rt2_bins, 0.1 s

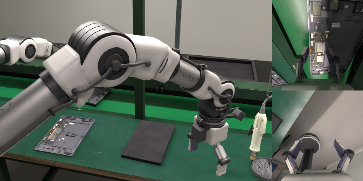R 679 -247 999, 0 0 -100, 0 -100 0, 96. L 627 635 774, 8 6 -99, 82 57 10, 55. Camera 213 -701 1574, 43 76 -49, 86 -50 -2

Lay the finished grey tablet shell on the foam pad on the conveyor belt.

0 128 128 128 128 128 128 0 128 128 128 128 128 128 88
